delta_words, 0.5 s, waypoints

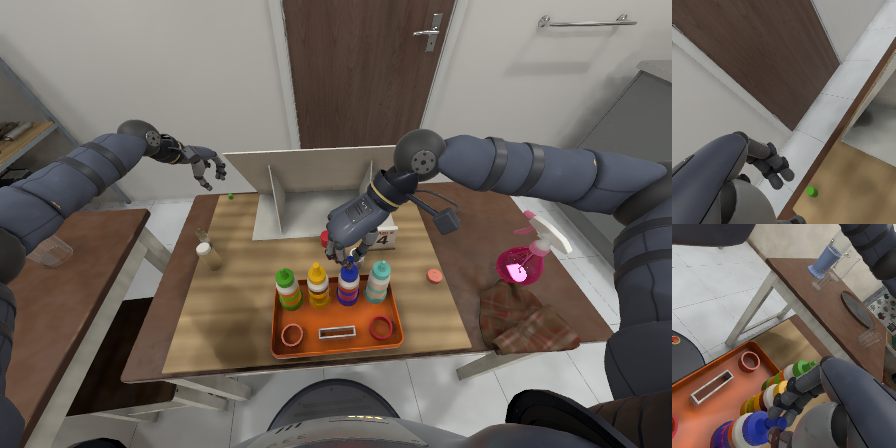R 28 403 246, 0 100 0, -93 0 -37, 4, tips 14 35 124, 24 54 125, 6 56 125, -10 43 56, -22 42 51. L -358 474 556, 0 100 0, -34 0 -94, 34, tips 15 -22 125, 23 -71 125, 6 -71 125, -10 -40 66, -22 -39 60. Base. Camera 585, 0 77 64, 100 0 0

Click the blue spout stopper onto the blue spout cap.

R right 0 tipaway 0 close 4t502510497i498496498m500496498r500500500l500500500 L down 1 away 1 open 1t500500500i500500500m500500500r500500500l501500500 B500500500
